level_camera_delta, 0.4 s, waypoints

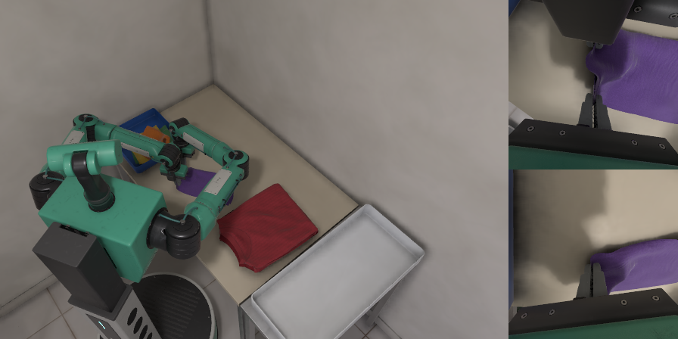R -332 1518 1193, -3 94 -33, 97 -5 -25, 2. L -342 1503 1099, 1 100 7, 97 1 -25, 4. Base. Camera 1543, 0 79 61, 100 0 0

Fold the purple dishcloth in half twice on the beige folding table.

R501490500500500504499 L500500500500500500503 B500500500
